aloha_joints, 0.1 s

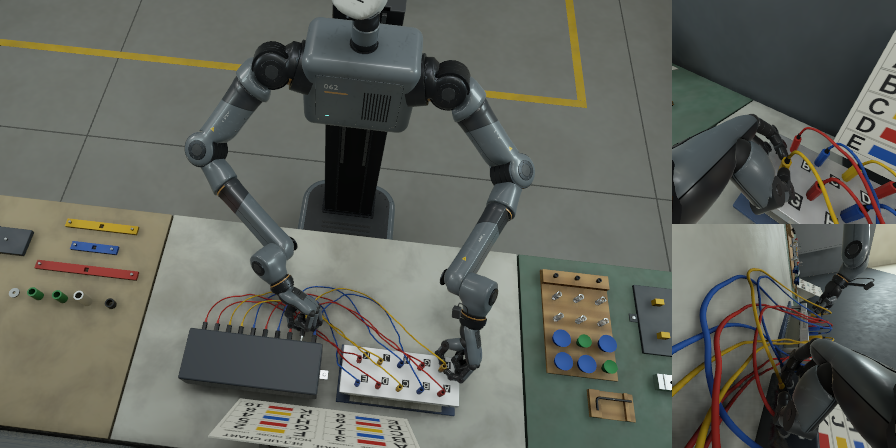R joints 31 44 -58 94 29 -15 -28, 641 -69 39, 72 4 -69, 9 98 15, 2, tips 17 31 108, 25 56 109, 6 45 65, -13 42 58. L joints 24 51 -32 91 32 -42 99, 706 293 115, 40 -59 -70, -73 -66 14, 2, tips 17 -32 108, 25 -56 109, 6 -45 64, -14 -43 57. Torso joints 731. Base. Camera 965 23 1394, -44 -3 -90, -12 99 3
[0.426, 0.896, -0.564, 1.582, 0.550, -0.737, 1.733, 0.02, 0.017, -0.032, 0.108, 0.025, -0.056, 0.109, 0.006, -0.045, 0.064, -0.014, -0.043, 0.057, 0.545, 0.767, -1.020, 1.646, 0.498, -0.270, -0.490, 0.02, 0.017, 0.031, 0.108, 0.025, 0.056, 0.109, 0.006, 0.045, 0.065, -0.013, 0.042, 0.058, 0.731, 0.000, 0.000, 0.000]

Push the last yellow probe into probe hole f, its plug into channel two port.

[0.428, 0.895, -0.565, 1.578, 0.552, -0.735, 1.731, 0.00, 0.018, -0.036, 0.107, 0.024, -0.051, 0.106, 0.006, -0.045, 0.064, -0.013, -0.043, 0.057, 0.550, 0.764, -1.023, 1.638, 0.501, -0.268, -0.491, 0.12, 0.017, 0.026, 0.108, 0.026, 0.067, 0.109, 0.006, 0.043, 0.073, -0.013, 0.041, 0.064, 0.731, 0.000, 0.000, 0.000]
